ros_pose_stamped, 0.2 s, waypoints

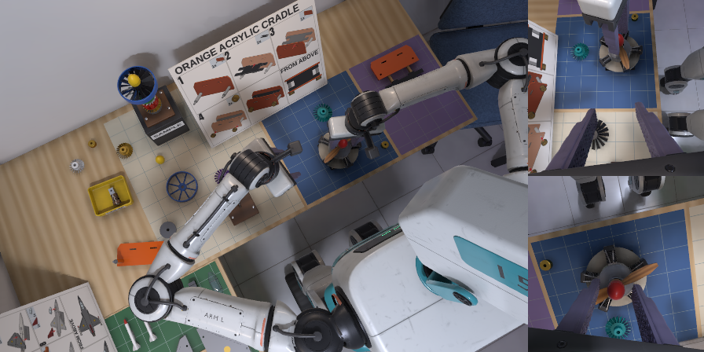R 392 -79 98, 0 0 -100, 34 94 0, 50. L 391 106 186, 6 -41 -91, -99 -14 0, 60. Base. Camera 228 259 1124, 17 -9 -98, -45 -89 0
right_pose: {position: {x: 0.3920, y: -0.0795, z: 0.0976}, orientation: {x: -0.173, y: -0.985, z: 0.001, w: 0.001}}
right_gripper: {position: 0.0500}
left_pose: {position: {x: 0.3909, y: 0.1062, z: 0.1861}, orientation: {x: 0.738, y: -0.640, z: 0.163, w: 0.140}}
left_gripper: {position: 0.0597}
base: {forward: 0.0000, left: 0.0000, turn_left: 0.000}

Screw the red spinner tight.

right_pose: {position: {x: 0.3920, y: -0.0794, z: 0.1049}, orientation: {x: -0.173, y: -0.985, z: 0.000, w: 0.001}}
right_gripper: {position: 0.0900}
left_pose: {position: {x: 0.3909, y: 0.1061, z: 0.1861}, orientation: {x: 0.738, y: -0.640, z: 0.162, w: 0.139}}
base: {forward: -0.0002, left: 0.0000, turn_left: 0.000}
